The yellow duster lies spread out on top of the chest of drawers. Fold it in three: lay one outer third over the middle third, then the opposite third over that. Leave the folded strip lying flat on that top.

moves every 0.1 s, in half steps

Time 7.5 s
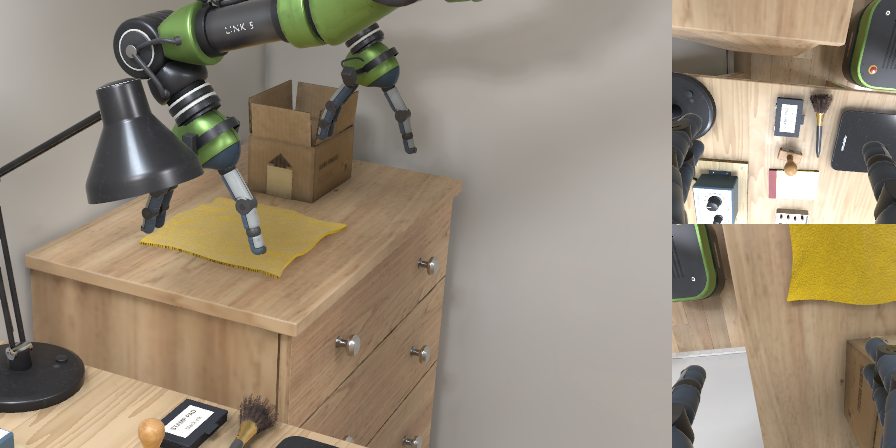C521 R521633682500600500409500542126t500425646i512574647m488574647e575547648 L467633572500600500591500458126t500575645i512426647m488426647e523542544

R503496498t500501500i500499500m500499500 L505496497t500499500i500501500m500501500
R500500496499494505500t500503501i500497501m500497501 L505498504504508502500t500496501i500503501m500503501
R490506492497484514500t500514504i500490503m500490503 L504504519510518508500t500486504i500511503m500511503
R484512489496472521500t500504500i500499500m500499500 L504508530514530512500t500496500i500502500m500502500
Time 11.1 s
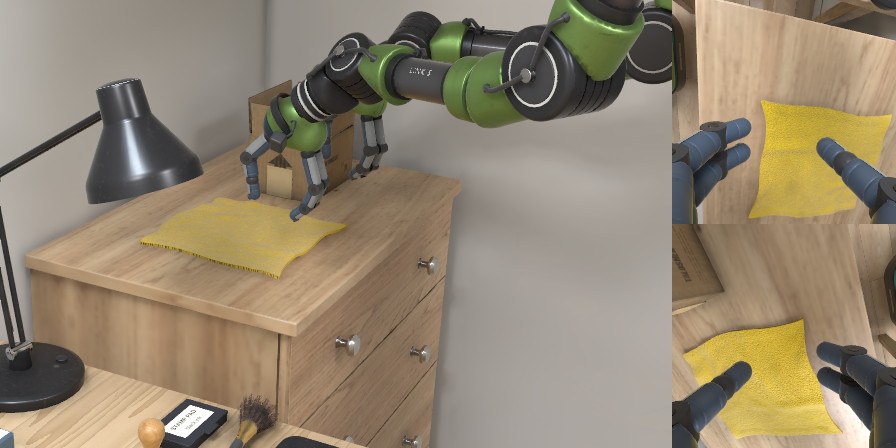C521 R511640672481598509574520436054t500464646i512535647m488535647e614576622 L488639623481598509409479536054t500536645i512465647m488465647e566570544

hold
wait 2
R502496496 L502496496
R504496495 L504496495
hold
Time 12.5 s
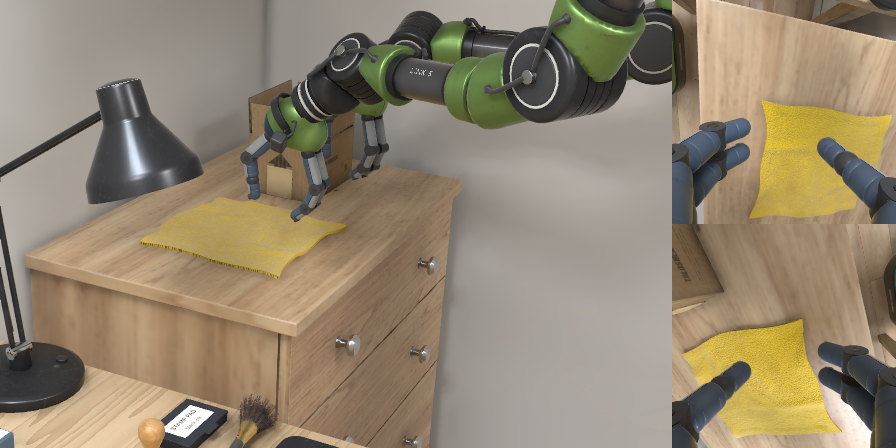C521 R512639672481598509574520436055t500464646i512536647m488536647e614576622 L488639622481598509409479536055t500536646i512465647m488465647e567571544

hold
R501496497e498518501 Le500518500
Re498520501 L502496499e500520500
Re500524500 Le500526500
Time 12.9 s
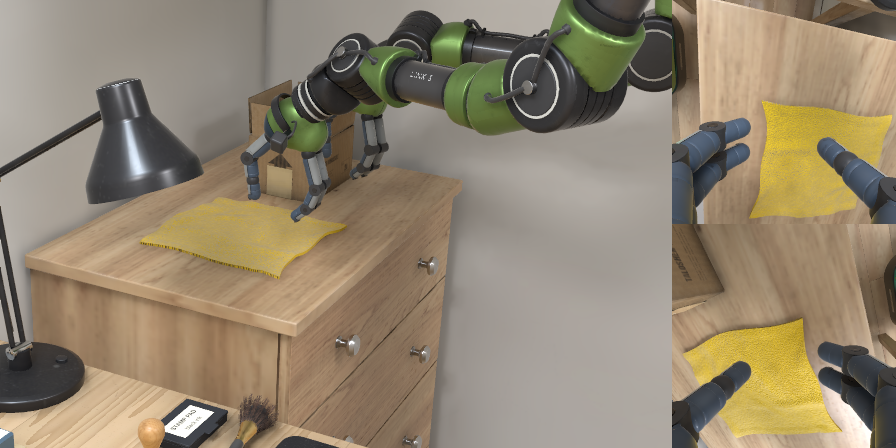C521 R512639672481598509574520436055t500464646i512536647m488536647e614579622 L488639622481598509409479536055t500536646i512465647m488465647e567573543

Re500526500 L501496497e500526500
Re498528501 L501496497e500528500
Re498532501 Le500532500
R502498499e498536501 Le500536500
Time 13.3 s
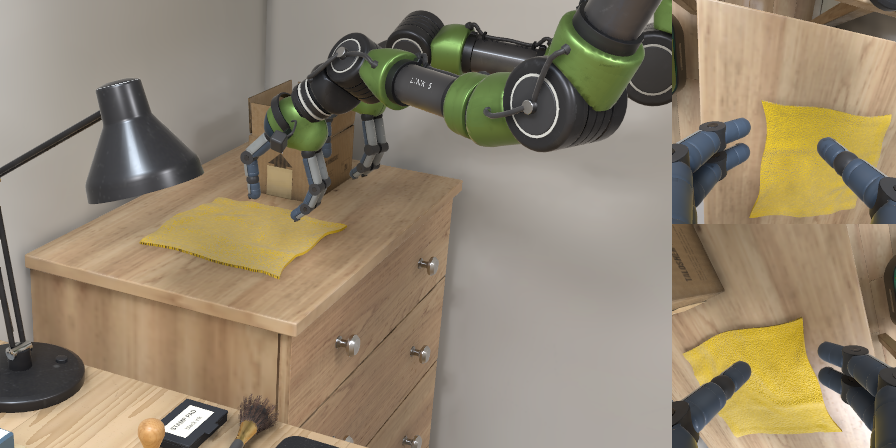C521 R512639672481598509574520436055t500464646i512536647m488536647e615584621 L488639622481598509409479536055t500536646i512465647m488465647e567578543

Re498538501 Le498538501
Re497540502 Le498540501
Re497542502 Le498542501
Re495546503 Le497546502
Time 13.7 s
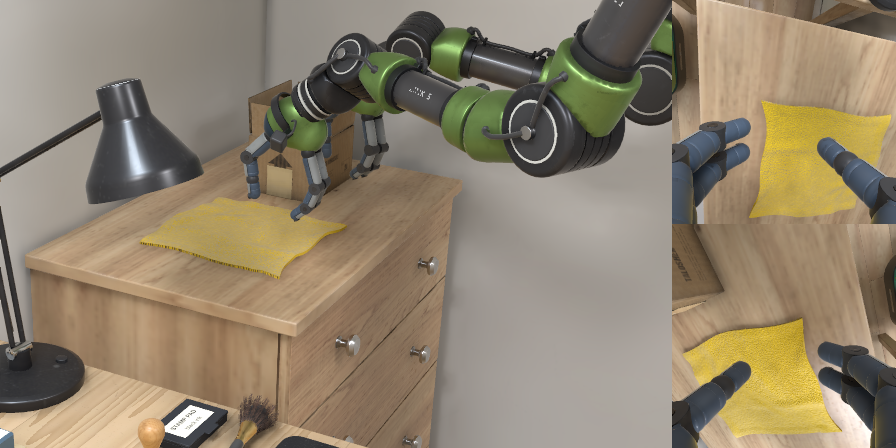C521 R512639672481598509574520436055t500464646i512536647m488536647e615590621 L488639622481598509409479536055t500536646i512465647m488465647e568585542

Re495548503 Le498548504
Re492548502 Le496548505
Re490548503 Le496548505
Re490548503 Le494548506
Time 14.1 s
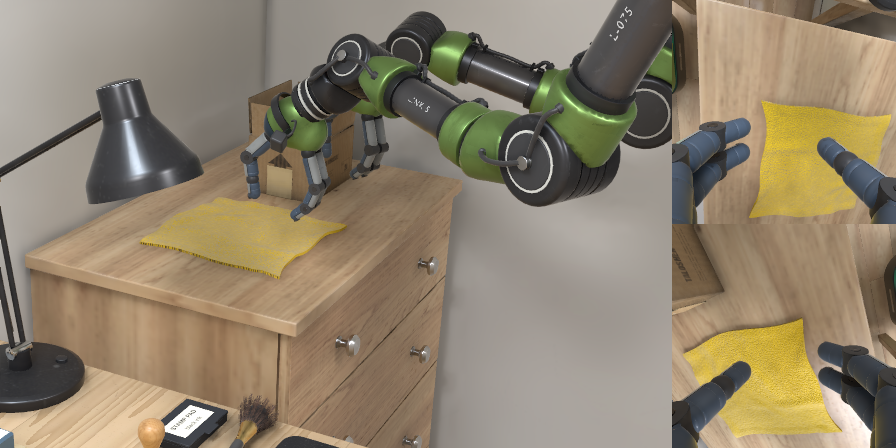C521 R512639672481598509574520436055t500464646i512536647m488536647e614599622 L488639622481598509409479536055t500536646i512465647m488465647e568594542

Re489550504 Le495548508
Re487550505 Le493548509
Re487550505 Le492548510
Re485550507 Le492548510
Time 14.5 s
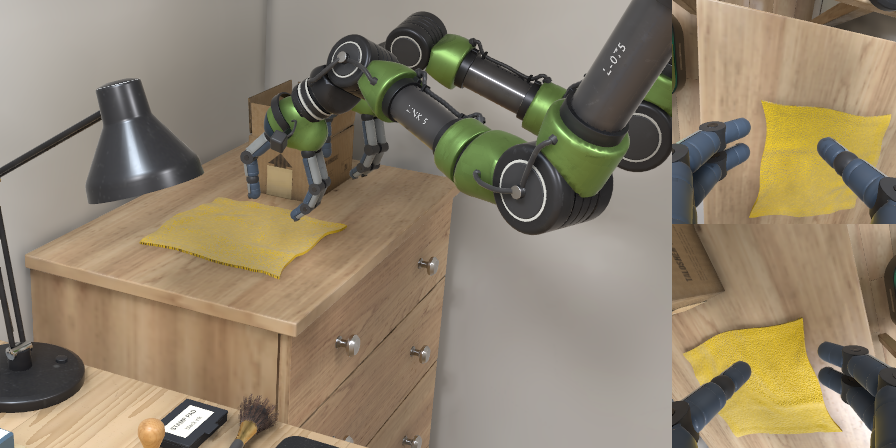C521 R512639672481598509574520436055t500464646i512536647m488536647e613607622 L488639622481598509409479536055t500536646i512465647m488465647e567602543

Re485548507 Le491548512
Re484548508 Le491546512
Re484546508 Le489546513
Re482546509 Le489544513
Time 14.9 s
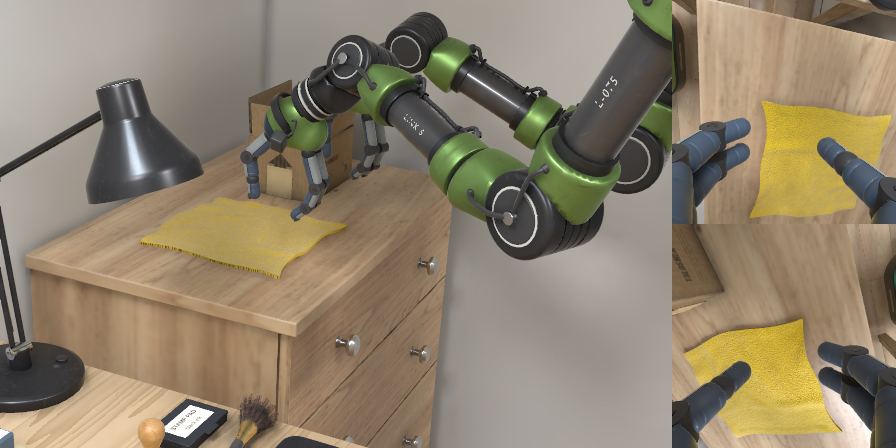C521 R512639672481598509574520436055t500464646i512536647m488536647e611615623 L488639622481598509409479536055t500536646i512465647m488465647e566610544

Re480546510 Le488544514
Re479546508 Le488544514
Re477546509 Le487544517
Re477546509 Le487544517
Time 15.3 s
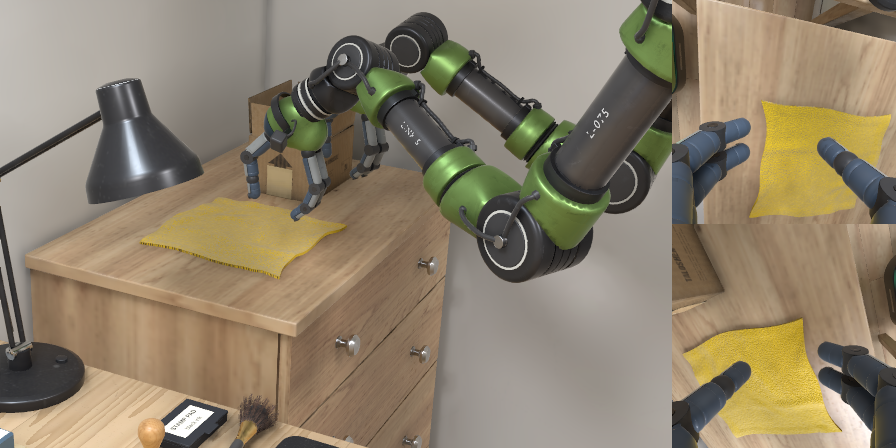C521 R512639672481598509574520436055t500464646i512536647m488536647e608623624 L488639622481598509409479536055t500536646i512465647m488465647e564618546

Re476544510 Le487542517
Re476542510 Le485540518
Re476542510 Le485538518
Re474540511 Le485538518
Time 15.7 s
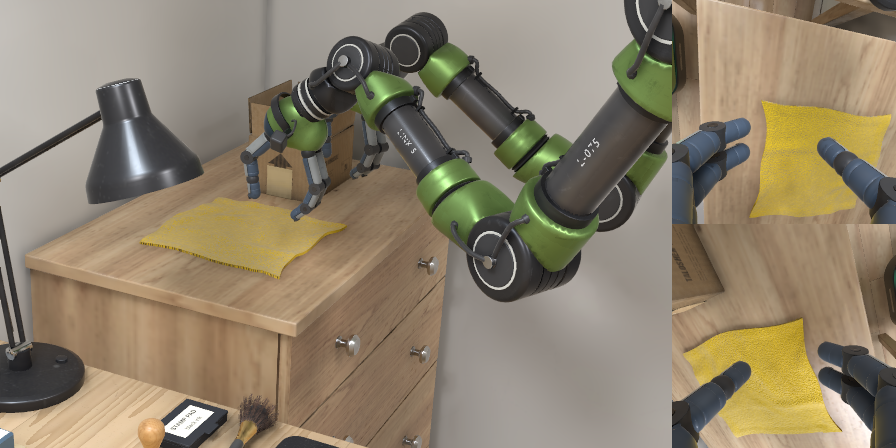C521 R512639672481598509574520436055t500464646i512536647m488536647e604631626 L488639622481598509409479536055t500536646i512465647m488465647e563625549

Re474540511 Le485538518
Re472540512 Le484538519
Re472540512 Le484538519
Re471538513 Le483536522
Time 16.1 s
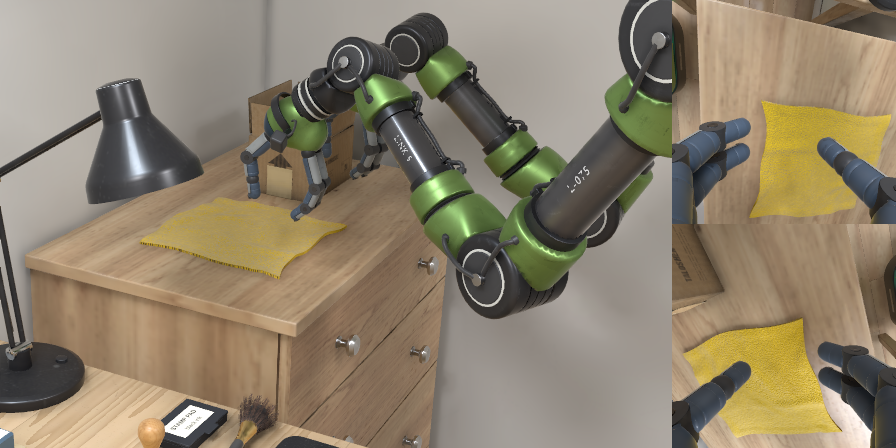C521 R512639672481598509574520436055t500464646i512536647m488536647e600638628 L488639622481598509409479536055t500536646i512465647m488465647e560632552

Re471538513 Le483536522
Re472534512 Le484532519
Re474530511 Le485528518
Re477524509 Le486524515
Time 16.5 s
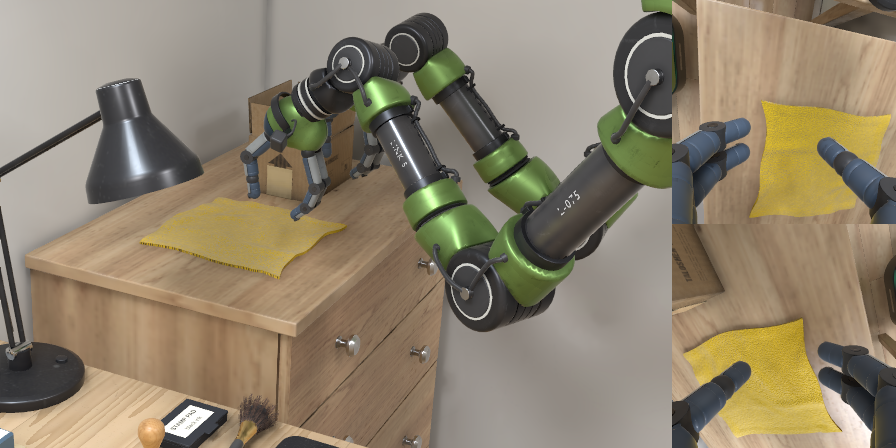C521 R512639672481598509574520436055t500464646i512536647m488536647e596644630 L488639622481598509409479536055t500536646i512465647m488465647e558638555

Re480522510 L502500499e488520514
Re484520508 Le489518513
R502500499e485516507 Le490516511
Re487514505 Le492514510
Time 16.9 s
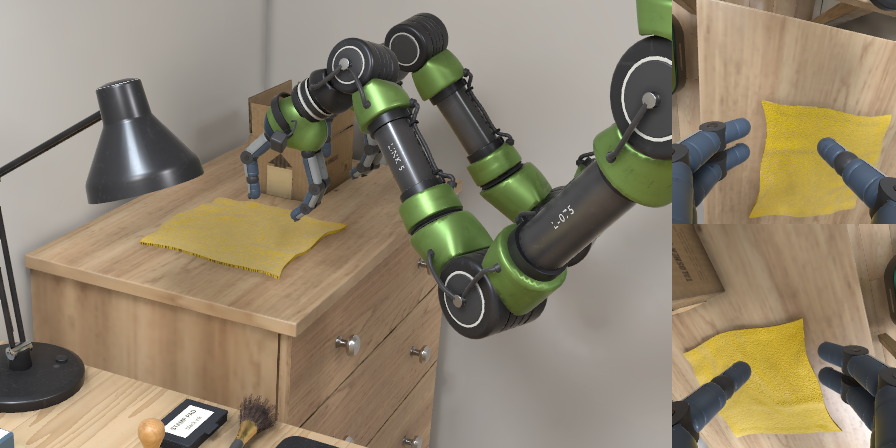C521 R512639672481598509574520436055t500464646i512536647m488536647e593648631 L488639622481598509409479536055t500536646i512465647m488465647e556641557

Re489512504 Le492512510
L501500497
Re490508503 Le494508506
hold
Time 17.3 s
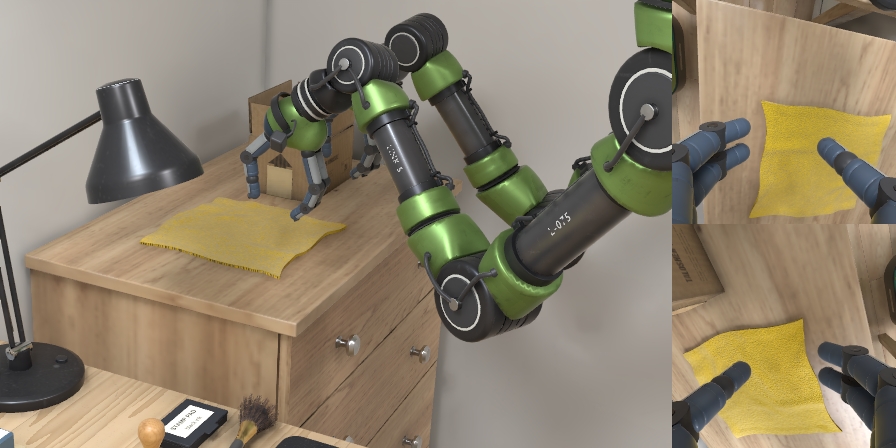C521 R512639672481598509574520436055t500464646i512536647m488536647e591649632 L488639622481598509409479536055t500536646i512465647m488465647e555643558

hold
hold
hold
R489530493497498490500t500504500i500496500m500496500 L498528513494500490500t500496500i500504500m500504500
R476558487490494480500t500508500i500492500m500492500 L495558526490500480500t500492500i500507500m500507500
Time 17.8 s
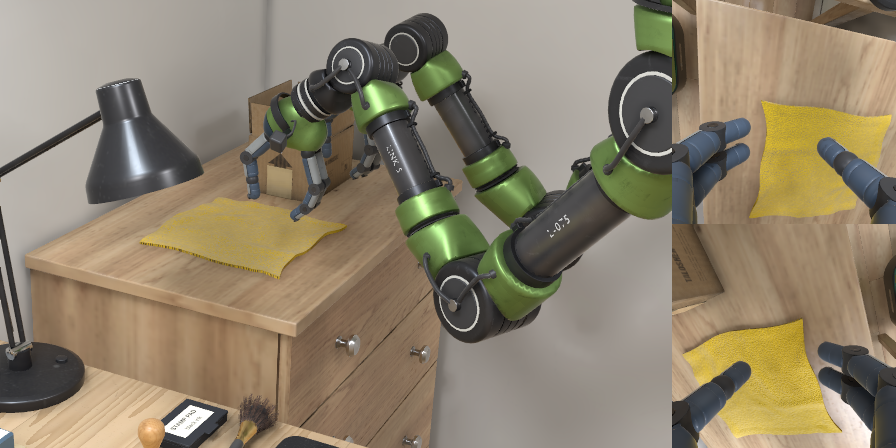C521 R511640672482598509574519436054t500464646i512535647m488535647e591650632 L488640623482598508409480536054t500536646i512465647m488465647e555643559

R466582483486492473500t500509498i500493499m500493499 L491582536488500472500t500491498i500507499m500507499
R466588486486492473500t500503500i500497500m500497500 L490590534488500472500t500497500i500502500m500502500
R471590487488492477500t500504500i500495500m500495500 L492590530490500476500t500496500i500505500m500505500
R477586488490494480500t500508499i500493499m500493499 L496586524490498480500t500497501
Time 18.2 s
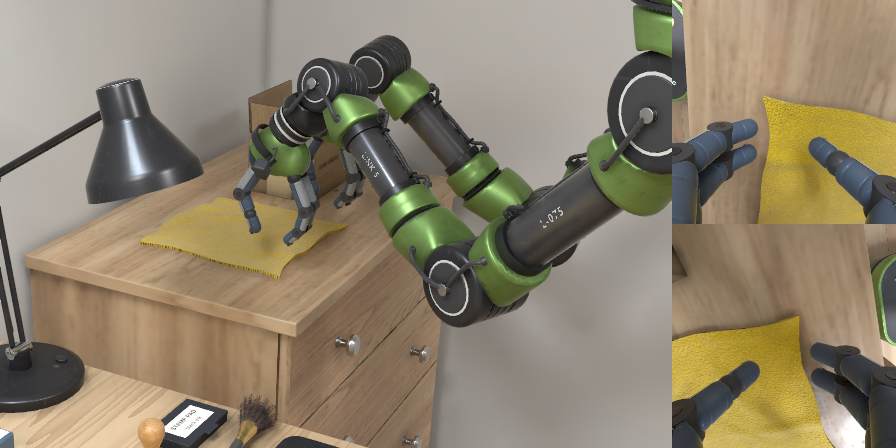C521 R506655670497600500579502439040t500471645i512529647m488529647e588648632 L487655629498600501407498537041t500529645i512471646m488471646e552640562

R488570491495496487500t500521493i500483496m500483496 L499570514
R494552494t500503499i500497499m500497499 L500550507t500490497i500507498m500507498
R500534496t500495502i500502501m500502501 L500534500t500479492i500516495m500516495
R501522497t500489504 L502522499t500501501i500500501m500500501
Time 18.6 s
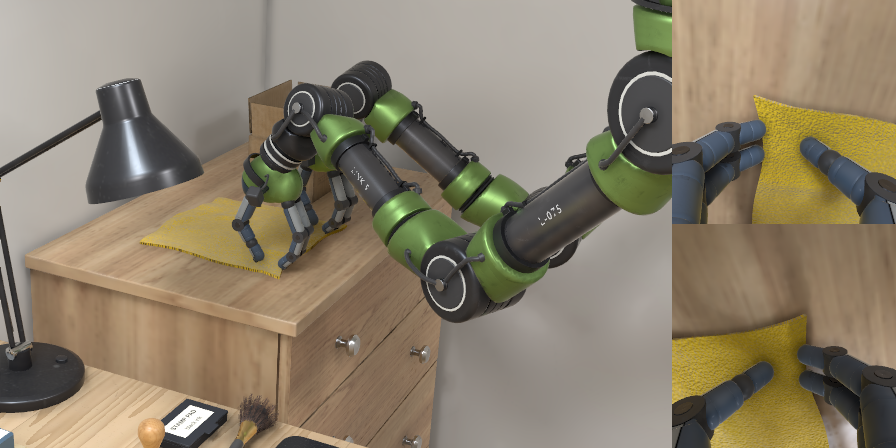C521 R504665669503600498580496440023t500480643i512521645m488521645e588648631 L486665631503600498407504536021t500518643i512480645m488480645e551639562

R501512497 L501512497t500508503i500496502m500496502
Rt500493502i500502501m500503501 Lt500515505i500491503m500492503
Rt500493502m500504501 Lt500513503i500492502
Rt500492502 L499510498499500498500t500512503
